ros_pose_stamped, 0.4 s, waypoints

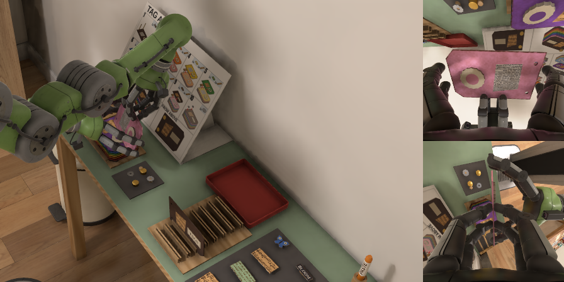R 508 56 193, -41 6 -91, -90 12 41, 0, tips 19 -6 146, 18 6 146, -18 6 145, -18 -7 146. L 495 57 148, 91 -15 -39, 16 99 0, 126, tips 18 89 137, 18 -89 137, -18 -89 137, -18 89 137. Base. Camera -11 -1001 1239, 43 58 -70, 84 -53 8
right_pose: {position: {x: 0.5078, y: 0.0555, z: 0.1926}, orientation: {x: 0.643, y: -0.737, z: -0.158, w: 0.137}}
right_gripper: {position: 0.0000}
right_thumb: {thumb_x: 0.0185, thumb_y: -0.0065, thumb_z: 0.1461}
right_index: {index_x: 0.0184, index_y: 0.0060, index_z: 0.1458}
right_middle: {middle_x: -0.0184, middle_y: 0.0059, middle_z: 0.1454}
right_ring: {ring_x: -0.0184, ring_y: -0.0066, ring_z: 0.1458}
left_pose: {position: {x: 0.4952, y: 0.0566, z: 0.1479}, orientation: {x: 0.067, y: 0.830, z: -0.044, w: 0.552}}
left_gripper: {position: 0.1261}
left_thumb: {thumb_x: 0.0183, thumb_y: 0.0891, thumb_z: 0.1370}
left_index: {index_x: 0.0184, index_y: -0.0885, index_z: 0.1369}
left_middle: {middle_x: -0.0184, middle_y: -0.0891, middle_z: 0.1372}
left_ring: {ring_x: -0.0184, ring_y: 0.0889, ring_z: 0.1374}
base: {forward: 0.0000, left: 0.0000, turn_left: 0.000}

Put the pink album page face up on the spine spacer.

right_pose: {position: {x: 0.5075, y: 0.0560, z: 0.1928}, orientation: {x: 0.643, y: -0.737, z: -0.158, w: 0.137}}
right_thumb: {thumb_x: 0.0185, thumb_y: 0.0060, thumb_z: 0.1402}
right_index: {index_x: 0.0184, index_y: -0.0108, index_z: 0.1372}
right_middle: {middle_x: -0.0184, middle_y: -0.0114, middle_z: 0.1362}
right_ring: {ring_x: -0.0184, ring_y: 0.0115, ring_z: 0.1365}
left_pose: {position: {x: 0.4989, y: 0.0566, z: 0.1465}, orientation: {x: 0.067, y: 0.830, z: -0.044, w: 0.552}}
left_thumb: {thumb_x: 0.0183, thumb_y: 0.0861, thumb_z: 0.1390}
left_index: {index_x: 0.0184, index_y: -0.0875, index_z: 0.1379}
left_middle: {middle_x: -0.0184, middle_y: -0.0851, middle_z: 0.1392}
left_ring: {ring_x: -0.0184, ring_y: 0.0849, ring_z: 0.1394}
base: {forward: -0.0005, left: 0.0004, turn_left: 0.000}
